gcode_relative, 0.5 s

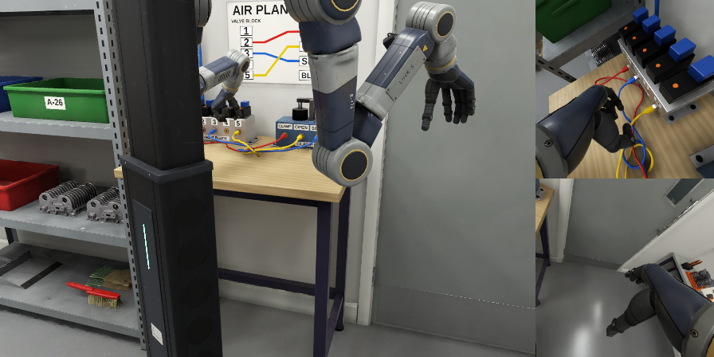R 417 -266 1071, 0 0 -100, 100 0 0, 96, tips 15 -12 123, 21 106 124, 4 106 125, -13 107 122, -28 104 102. L 435 529 944, 32 -10 -94, 45 -86 24, 16, tips 17 -26 106, 17 -69 108, 6 -44 72, -10 -41 62, -21 -39 57. Base. Camera -486 -710 1276, 62 70 -34, 75 -67 -1

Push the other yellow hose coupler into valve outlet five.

T1 G91 G1 X0.0 Y-0.3 Z-0.1
T2 G91 G1 X-72.0 Y-39.9 Z48.8 A0.0 B0.0 C0.0 S39.5
T2 M100 (thumb) -1.9 13.5 11.8
T2 M100 (index) -2.1 -16.8 15.8
T2 M100 (ring) 0.0 0.6 1.0
T2 M100 (little) -0.4 -0.3 1.4
